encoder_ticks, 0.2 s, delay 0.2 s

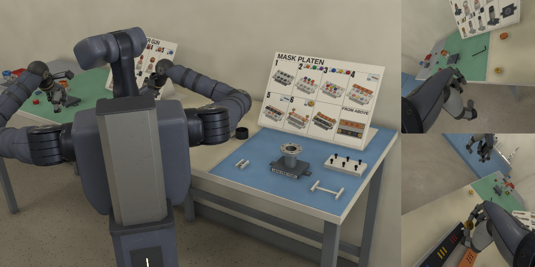R joints 75 30 -64 93 82 -72 -7, 565 -39 71, 0 1 -100, 43 90 1, 10, tips 17 29 106, 18 63 108, 6 46 63, -10 43 56, -22 42 51. L joints 73 52 -52 100 64 -83 29, 600 270 121, 0 0 -100, -98 17 0, 26, tips 16 -18 107, 16 -76 108, 6 -43 74, -10 -40 66, -21 -39 59. Torso joints 556. Base. Camera -1040 -33 785, 88 -13 -45, -17 -98 -5
2904,2395,1323,3101,2982,1234,1965,10,17,29,106,18,63,108,6,46,63,-10,43,56,-22,42,51,2876,2645,1458,3181,2779,1100,2377,26,16,-18,107,16,-76,108,6,-43,74,-10,-40,66,-21,-39,59,556,0,0,2048

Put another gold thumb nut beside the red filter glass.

2899,2401,1323,3105,2984,1234,1963,0,18,33,104,19,56,105,6,45,63,-10,43,56,-22,42,50,2877,2644,1457,3181,2778,1100,2377,27,15,-18,107,16,-75,108,7,-43,74,-10,-40,66,-21,-39,60,556,0,0,2048
